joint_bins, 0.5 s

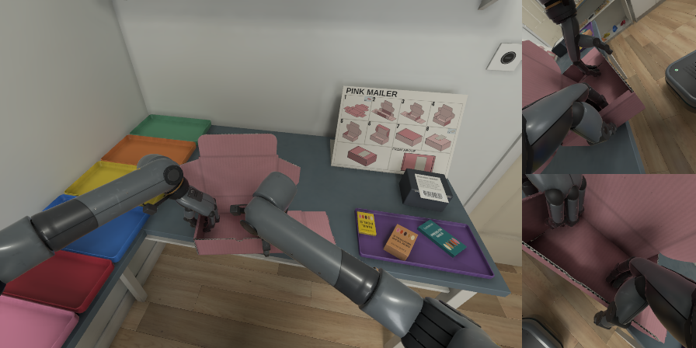R joints 41 12 -53 89 29 -91 53, 519 58 813, -36 -7 -93, 91 17 -37, 61, tips 17 8 124, 27 86 124, 6 85 124, -16 85 121. L joints 31 60 -39 99 88 -67 -50, 540 249 816, -1 13 -99, -18 97 13, 5, tips 17 -37 122, 25 -58 123, 6 -58 122, -14 -58 121. Torso joints 640. Base. Head 9 41. Camera 129 12 1403, 75 11 -66, 15 -99 0

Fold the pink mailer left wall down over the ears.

128 128 128 127 128 128 128 173 128 128 128 128 127 128 128 128 128 128 128 128 139 123 114 128 108 118 144 0 128 127 127 128 127 128 128 126 129 128 128 128 128 128 128 128 128 128
